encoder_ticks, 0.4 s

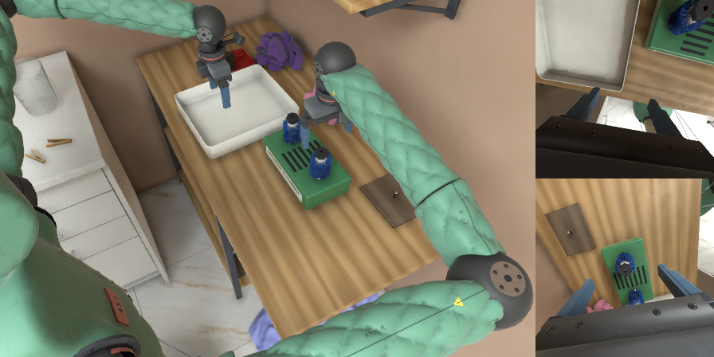R joints 86 24 -79 99 -92 100 2, 755 39 251, 0 0 -100, -95 30 0, 110. L joints 123 63 -124 118 101 -80 34, 671 360 242, 1 0 -100, -27 -96 0, 84. Torso joints 654. Camera 191 -406 974, 40 48 -78, 74 -67 -4
3030,2322,1154,3178,998,3184,2073,110,3448,2763,640,3390,3192,1142,2438,84,654

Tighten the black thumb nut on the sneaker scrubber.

3070,2398,1146,3234,1049,3185,2061,110,3450,2763,638,3389,3192,1143,2436,84,654
